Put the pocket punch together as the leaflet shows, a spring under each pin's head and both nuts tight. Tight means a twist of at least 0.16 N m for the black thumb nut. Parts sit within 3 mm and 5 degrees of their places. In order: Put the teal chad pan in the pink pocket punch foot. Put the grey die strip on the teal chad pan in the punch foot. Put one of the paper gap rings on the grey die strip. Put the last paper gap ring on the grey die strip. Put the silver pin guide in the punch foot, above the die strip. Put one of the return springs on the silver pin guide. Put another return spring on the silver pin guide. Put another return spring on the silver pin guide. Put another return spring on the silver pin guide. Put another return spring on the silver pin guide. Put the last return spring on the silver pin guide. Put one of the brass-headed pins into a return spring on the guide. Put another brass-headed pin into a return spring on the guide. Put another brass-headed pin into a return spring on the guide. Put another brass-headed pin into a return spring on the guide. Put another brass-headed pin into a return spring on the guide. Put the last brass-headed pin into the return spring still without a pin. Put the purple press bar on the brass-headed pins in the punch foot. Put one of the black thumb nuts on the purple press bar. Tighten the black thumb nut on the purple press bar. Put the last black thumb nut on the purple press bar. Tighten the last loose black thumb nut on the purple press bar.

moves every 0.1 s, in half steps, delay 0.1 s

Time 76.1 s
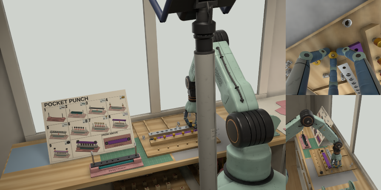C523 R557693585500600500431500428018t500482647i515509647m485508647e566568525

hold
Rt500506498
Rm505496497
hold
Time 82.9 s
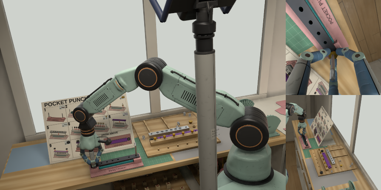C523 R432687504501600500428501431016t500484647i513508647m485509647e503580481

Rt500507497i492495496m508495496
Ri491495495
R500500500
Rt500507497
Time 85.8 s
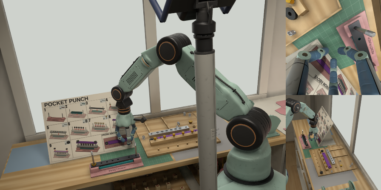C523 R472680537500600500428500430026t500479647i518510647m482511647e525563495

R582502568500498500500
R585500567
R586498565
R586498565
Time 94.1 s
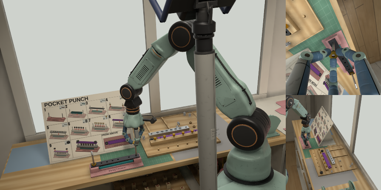C523 R479671517498600500430499428016t500485646i513508646m485509646e535549484

R500514500
R500536500
R500550500
R500550500
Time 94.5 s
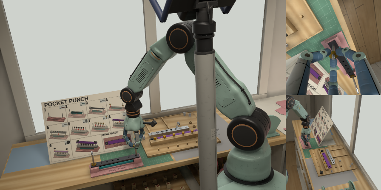C523 R480677517498600500430499428016t500485646i513508646m485509646e533551485

R500544500
R500534500
R500522500
R500514500
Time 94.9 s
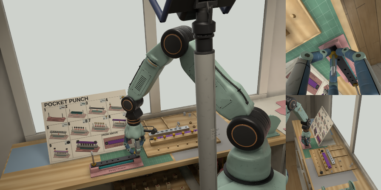C523 R479685517498600500430499428016t500485646i513508646m485509646e528555488

R500508500
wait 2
Rt500505498i494497497m507496497
Rt500502499i498499499m502499499
Rt500499500i501501500m499501500
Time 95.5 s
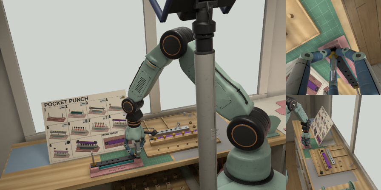C523 R480687517498600500430499428016t500485646i513508646m485509646e528556489

Rt500497500i503501500m497502500
Rt500497500i502501500
hold
hold
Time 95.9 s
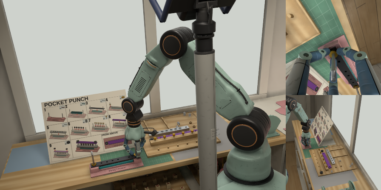C523 R480687517498600500430499428021t500482646i516509646m482510646e528556489

hold
R500494500
R503476503500498500500
R509460510500492500500t500499500i501501500
R524462536500480500500i502501500
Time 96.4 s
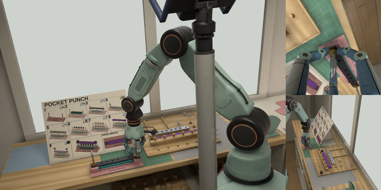C523 R480685517498600500431499428023t500481646i516509646m482511646e529555488

R537474563500470500500t500498500
R544488576501466498500
R550496579501464498500
R551502575501464498500
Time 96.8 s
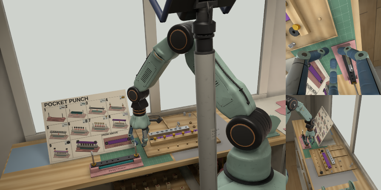C523 R487678529498600500447499415026t500479646i518510646m481511647e535553492

R552502573503462499500
R554500574503462499500
R556500575501464498500
R557502573501464498500
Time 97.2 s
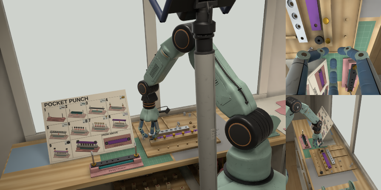C523 R499679545498600500473500404026t500479646i518510646m481511647e541554499

R557502571501464498500
R555504566501466498500
R554508563503466499500
R550514557503468499500
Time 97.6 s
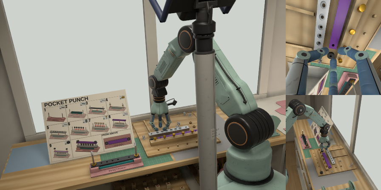C523 R512679561499600499500499400026t500479646i518510646m481511647e546557507

R543518548501472498500
R528526533500478500500
R515532517502484501500
R506522507
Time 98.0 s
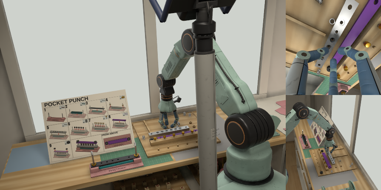C523 R521683571499600499521499402026t500479646i518510646m481511647e550562514

hold
hold
hold
Rt500493500i506504500m494503500
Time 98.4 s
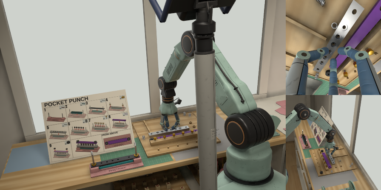C523 R522686572499600500524500403026t500479646i518510646m481511647e549563515

R500504500499500497500t500488500i511506500m490506500
R500508500
R498510499
R500514500
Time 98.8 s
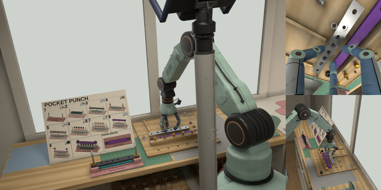C523 R522687572501600500524500403047t500468646i527515646m473516647e549564516

R500520500
R500522500
R500522500
R500518500
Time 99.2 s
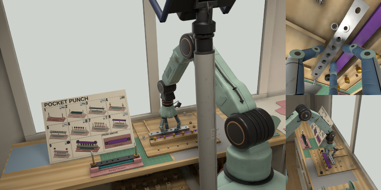C523 R522691572501600500524500403050t500467646i529516646m472517647e548566517

R500508500
R500502500
hold
hold
Rt500511500i490495500m510494500
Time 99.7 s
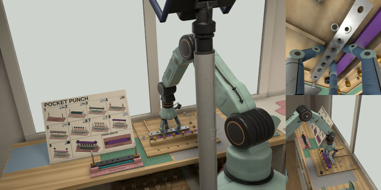C523 R522693572501600500524500403050t500467646i529516646m472517647e548568518

hold
Rt500507500i493496500m506496500
Rt500501498i499499498m501498498
Rt500506496i495495496m507494495
Rt500511494i489492493m512491492
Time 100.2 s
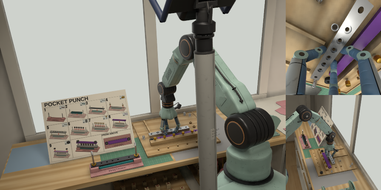C523 R522693572501600500524500403036t500472647i521514647m478514647e548567518

Ri491492495m510492494
Rt500514495i492492496m508491496
Ri496492498m504492498
Rt500515495m503491498
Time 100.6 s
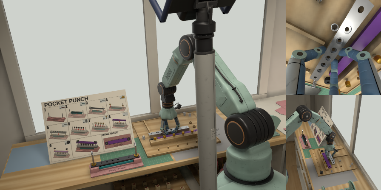C523 R522693572501600500524500403028t500473645i516512643m485512643e548568518

Rt500514495i497491498
R501498498
R499494497i497490497m502490498
R499480497
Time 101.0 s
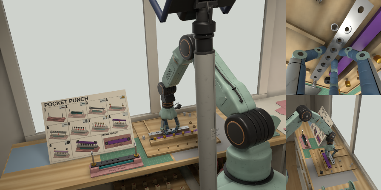C523 R522693572501600500524500403028t500473646i516512644m485512644e548567518

R501460498
R491448485i498490497m501490497
R470440462
R449446440500498500500i499489497
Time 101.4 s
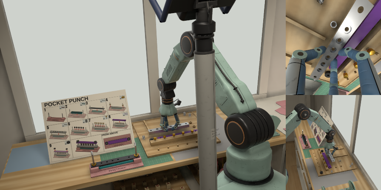C523 R521686570500600500524500403028t500472646i516511644m484511644e549563515

R434460430
R430470424i500490497m500490498
R430472422
R429472419
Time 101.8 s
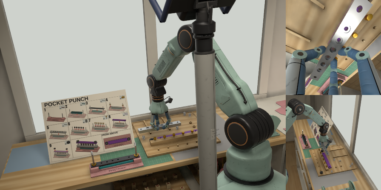C523 R507677556501600500525500403028t500472646i517510644m484510644e544555503

R429472421
R430474424
R429474426
R427474425
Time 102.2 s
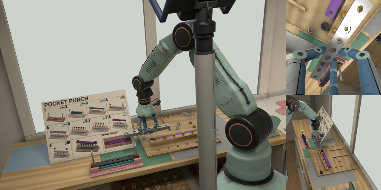C523 R491671539501600500525500403029t500472646i517510644m484510644e539551493

R428472423
R431476424
R433480427
R438482434
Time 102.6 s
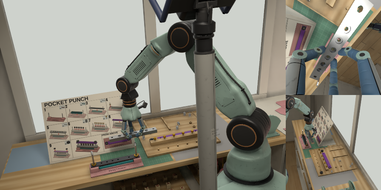C523 R475665522501600500525500403029t500472647i517510644m484510644e534550485

R445482443
R454484453t500516493i500490498m499490498
R465488464499498502500
R479492478
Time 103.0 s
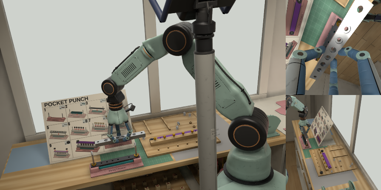C523 R463662509501600500525500403029t500472646i517510644m484510644e529551479

R490494492t500514495i491495496m509494495
hold
hold
Rt500514495i496493497m505492497
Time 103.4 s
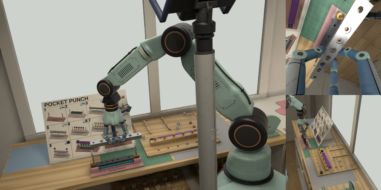C523 R460661506500600500526500403026t500472646i514511643m486511643e528551478

R491504505502500501500i496493497m505493497
R477514514506500500500
R472522515507500499500
R484526507504500500500
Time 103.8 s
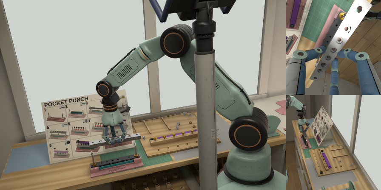C523 R458662507500600502526502403025t500473646i512511643m488512643e526553478

R497524501
R503516499
R502510501
hold
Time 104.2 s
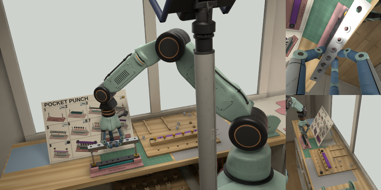C523 R456667508500600504526504403024t500473646i512511643m488512643e522556479

hold
hold
hold
R498496499501500498500
R496496498503502497500
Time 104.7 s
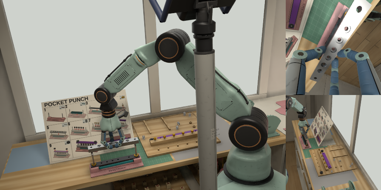C523 R456668509500600504526504403024t500473646i512511643m488512643e522556480

R498500499503502497500
R500504500
R500504500
R500504500
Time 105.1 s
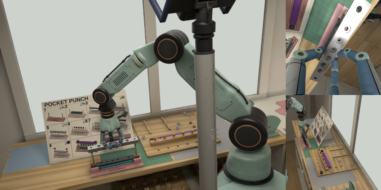C523 R455668509502600505525505403024t500473646i512511643m488512643e521557479

R501506498
R501506498
R500504500
hold
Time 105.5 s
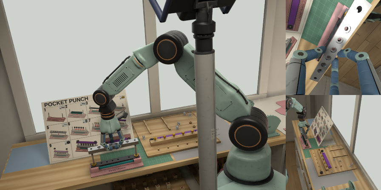C523 R455670508502600505525505403024t500473646i512511643m488512643e521557479

hold
hold
R500510500
R500534500
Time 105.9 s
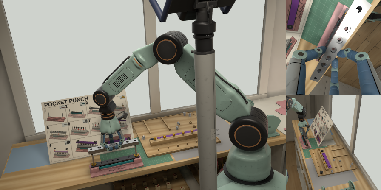C523 R455670508502600505525505403024t500473646i512511643m488512643e521558479

R500550500
R500550500
R500542500
R500530500
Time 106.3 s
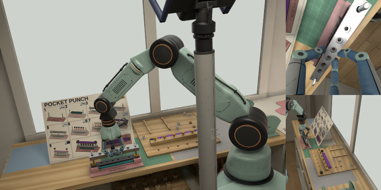C523 R455680508502600505525504403024t500473646i512511643m488512643e517562481

R500520500
R500512500
R500508500
hold
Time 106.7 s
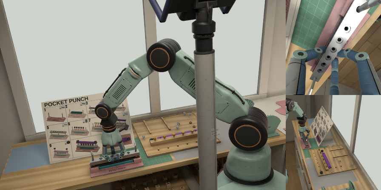C523 R455685508502600505525505403024t500473646i512511643m488512643e515565482

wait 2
Rt500507498i498497499m502496499
R501500498t500501500i499500500m501500500
Rt500498500i502501500m498501500
Rt500496499i504502500m496502500
Rt500494499i511504501m489504501
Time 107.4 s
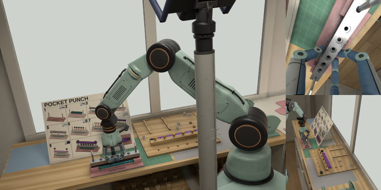C523 R455686508502600505525505403027t500471647i513512643m488513643e515565482

Rt500495500i512504503m487504503
Rt500499501i510503503
Ri506501502m493501502
R502498501t500502500i504500501
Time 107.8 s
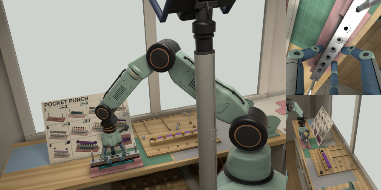C523 R455686508502600505525505403046t500465647i524516646m476516646e515565482

hold
R500486500
R500464500m499500500
R506442511500498500500
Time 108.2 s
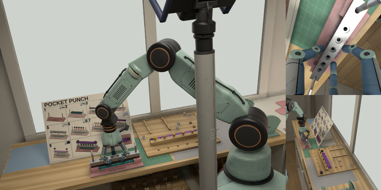C523 R456684508502600505525505403049t500467647i528516646m472516646e515564482

R517426526498494499500
R518436529
R510468517
hold
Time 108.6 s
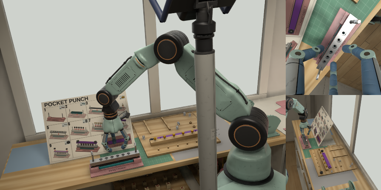C523 R458671513502600505527504404049t500467647i528516646m472516646e522557482

hold
hold
R525488534499496502500t500512500i490494500m510494500
R552478569497492501500
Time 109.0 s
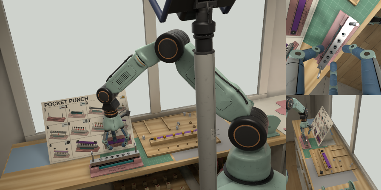C523 R458670513502600505527504404049t500467647i528516646m472516646e522557482

R564488580498492499500t500512500i489494500m510494500
R564504580498494499500t500504498i495497498m505497498
R564512582498492499500t500513494i484491492m516491492
R561514583498492499500t500503499i495497498m504498498
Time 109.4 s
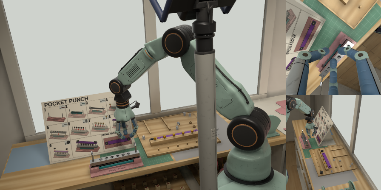C523 R471668529501600503533502405023t500481646i517510646m482510646e530554489

R560512587500492500500t500510496i488493494m512493494
R551512588499492502500t500495503i506504504m494503504
R537518589499494502500t500502500i497498500m503498500
R524528583500494500500t500493504i508505505m493504505
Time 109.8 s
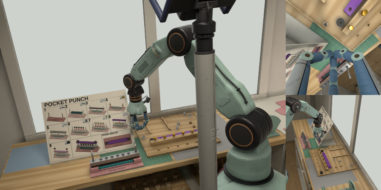C523 R484670548500600501539501408003t500489643i507504642m492505642e535557498

R511542558500494500500t500496502
R502552531500494500500
R498550514
R498540506500498500500
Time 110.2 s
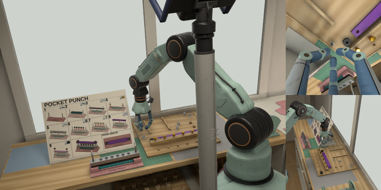C523 R488679561500600500543500410017t500483646i514508647m486508646e534566508

R499522502
hold
hold
R500500500
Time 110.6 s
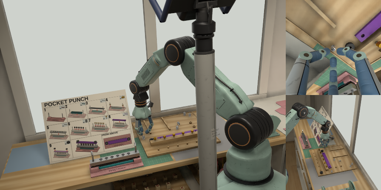C523 R488685562500600500544500410019t500482646i515509647m485508647e532569510

R500502500
R498510499
R498520499500498500500
R499526502
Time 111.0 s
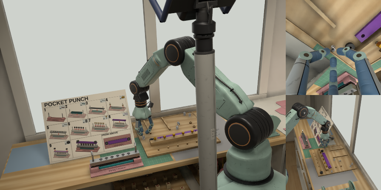C523 R488686562500600500544500410019t500482646i515509647m485508647e532569510

R499524502
R500522500
R501516498
R500508500
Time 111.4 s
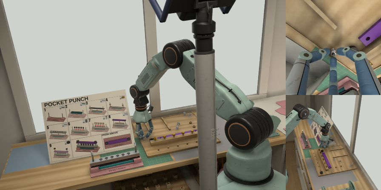C523 R487691562500600500544500410019t500482646i515509647m485508647e531572512

R500504500
hold
hold
Rt500505500i495497500m505497500
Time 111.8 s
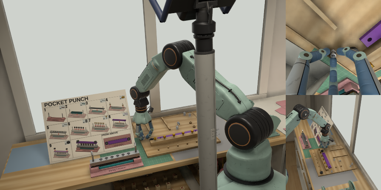C523 R487692562500600500544500410019t500482646i515509647m485508647e531573512

hold
Rt500505500i495497500m505497500
hold
Rt500503498i495497497m505497497
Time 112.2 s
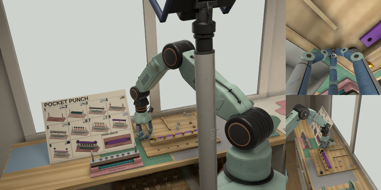C523 R487692562500600500544500410011t500487647i512507648m488507648e531573512

R500500500t500506496i491495494m509495494
Ri491495494
hold
Rm508496496
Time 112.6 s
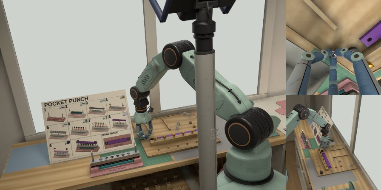C523 R487692562500600500544500410009t500487646i511506646m489506646e531573512

Rt500505498
Ri492495496
R500496500
R500476500500502500500
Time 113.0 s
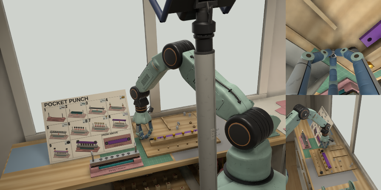C523 R487692562500600500544500410009t500487646i511506646m489506646e531573512

R500454496
R499446470500504500500
R499448439500508500500
R488452419500510500500
